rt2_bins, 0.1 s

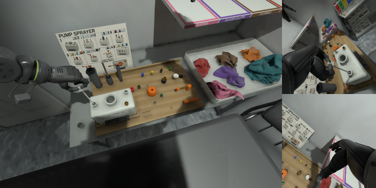R 518 -271 524, 0 0 -100, 100 0 0, 81, tips 13 -10 103, 18 89 104, 3 89 105, -11 90 102, -24 88 86. L 391 141 316, 5 -4 -100, -17 98 -5, 1, tips 15 -29 90, 16 -46 92, 6 -38 53, -9 -35 47, -18 -35 43. Base. Head -15 61. Camera 116 -17 682, 46 -13 -88, -26 -97 0

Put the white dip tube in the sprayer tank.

0 128 128 128 128 128 128 0 128 128 128 128 128 128 128 128 128 128 128 128 128 128 128 128 127 120 128 128 128 255 128 128 128 128 128 128 128 128 128 128 128 128 128 128 128 128 128 128 128 128
